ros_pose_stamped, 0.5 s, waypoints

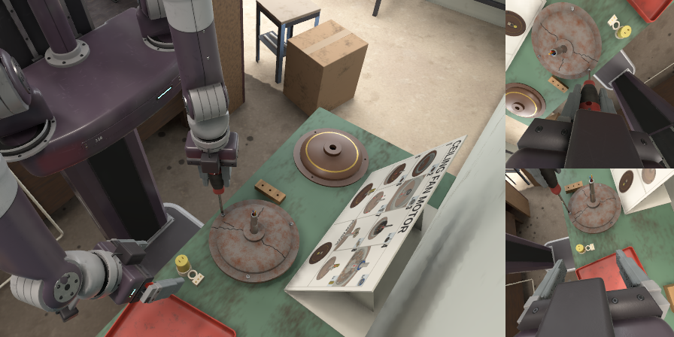R 369 -183 206, 4 58 -82, 100 -7 0, 94. L 322 30 205, 0 0 -100, -82 -58 0, 33. Base. Camera 676 -288 865, -38 47 -80, 78 63 0
right_pose: {position: {x: 0.3687, y: -0.1831, z: 0.2061}, orientation: {x: -0.697, y: -0.650, z: -0.221, w: 0.206}}
right_gripper: {position: 0.0940}
left_pose: {position: {x: 0.3219, y: 0.0298, z: 0.2053}, orientation: {x: -0.888, y: 0.460, z: -0.001, w: 0.001}}
left_gripper: {position: 0.0333}
base: {forward: 0.0000, left: 0.0000, turn_left: 0.000}

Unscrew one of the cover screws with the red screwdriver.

right_pose: {position: {x: 0.3688, y: -0.1831, z: 0.2060}, orientation: {x: -0.697, y: -0.650, z: -0.221, w: 0.206}}
left_pose: {position: {x: 0.3186, y: 0.0295, z: 0.2059}, orientation: {x: -0.645, y: 0.764, z: 0.001, w: -0.001}}
left_gripper: {position: 0.0234}
base: {forward: -0.0001, left: 0.0001, turn_left: 0.000}
